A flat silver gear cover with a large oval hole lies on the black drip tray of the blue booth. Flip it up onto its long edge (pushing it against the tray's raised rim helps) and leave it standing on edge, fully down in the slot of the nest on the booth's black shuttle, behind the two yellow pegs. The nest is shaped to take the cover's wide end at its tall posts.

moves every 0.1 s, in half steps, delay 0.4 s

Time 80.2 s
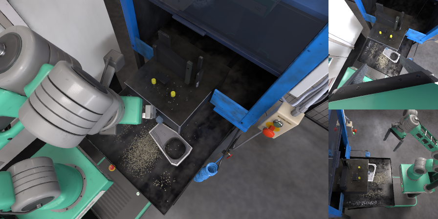C566 R476611298504593537600499494110e401582255

hold
R500504500
R500514500e500514500
R500526500e500528500
R500538500e500538500
R500550500e500544500
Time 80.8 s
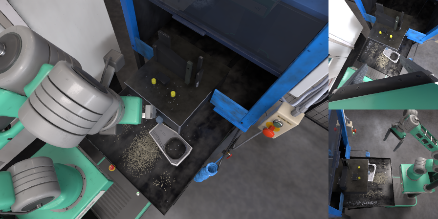C566 R476612298504593537600499494110e401582255

R500554500e502548501
R500550500e500548500
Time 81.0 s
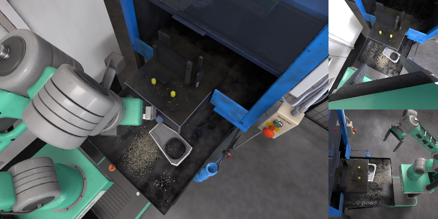C566 R476614298504593537600499494110e401583255

R500542500e500546500
R500544500e500546500
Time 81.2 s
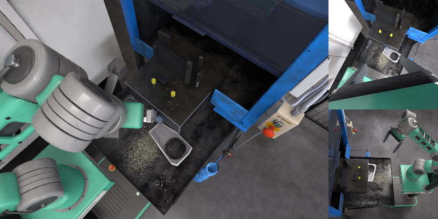C566 R476620298504593537600499494110e402590255

R500546500e500544500
R500544500e500542500
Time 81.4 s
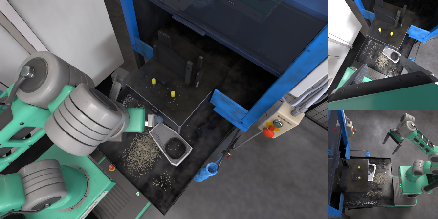C566 R476625298504593537600499494110e402595255

R500540500e500542500
R500542500e500544500
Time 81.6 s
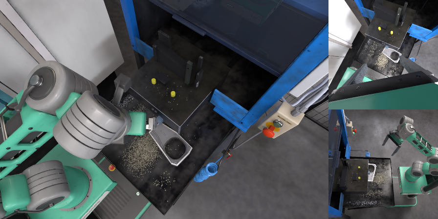C566 R476629298504593537600498494110e402598255

R500544500e500544500
R500540500e500542500
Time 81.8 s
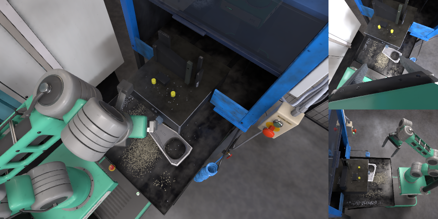C566 R476635298504593537600499494110e402605255

R500530500e500536500
R501518498e500524500
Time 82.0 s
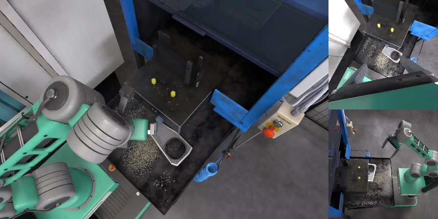C566 R476638298504593537600499494110e402607255

hold
hold
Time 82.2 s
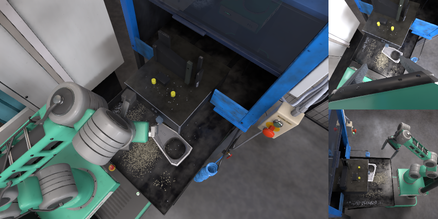C566 R476644298504593537600499494110e402614255

hold
hold
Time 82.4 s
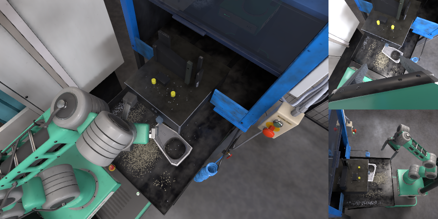C566 R476646298504593537600499494110e401616255

R508492506495494494460
R519484511487486486460
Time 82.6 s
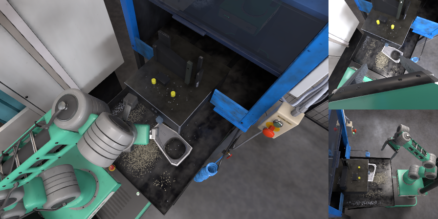C566 R476646298504593537600499494110e401617255

R536476515479476478460
R550470515472466471500
R557468520472460466500
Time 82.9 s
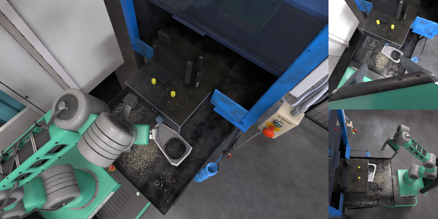C566 R477646298504593537600498494110e402617255

R557470522476456464460
R556478521479452466460
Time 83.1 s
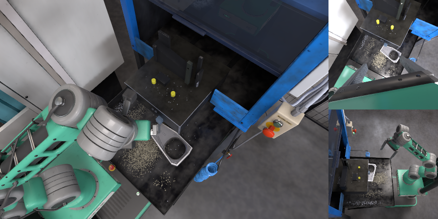C566 R478645299506594533600494499110e402616255

R554486520481450468460
R552498519480450469467
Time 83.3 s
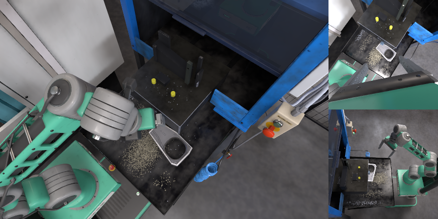C566 R484642300512597523598485513103e403611255

R551508518479450471500
R550522515478450472500
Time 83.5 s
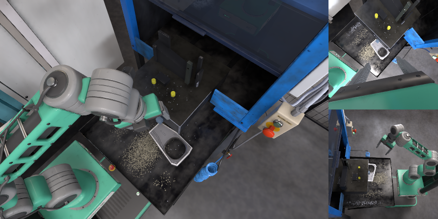C566 R491638303522596516590473535080e402605255

R550530512478450472500
R549538514478450472500
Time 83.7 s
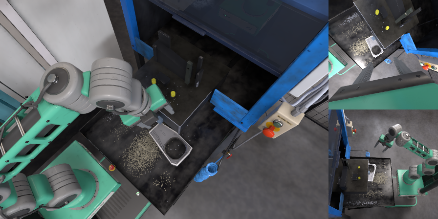C566 R496638304528595514582469549067e402604254

R550546515479448474500
R550556512481446478500
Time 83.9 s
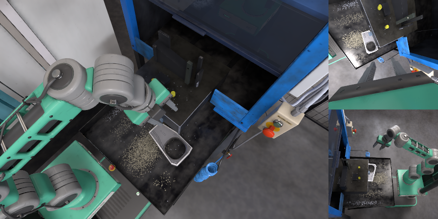C566 R501638306535593512567466565049e403602255

R549560510484444481500
R548568508487442484500
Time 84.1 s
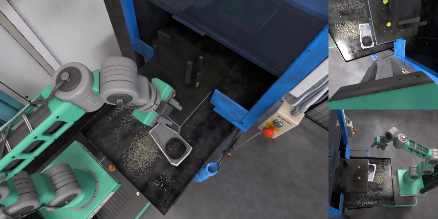C566 R508643308543589512546467582043e402603255

R543574508489440485500
R538574504492440487500
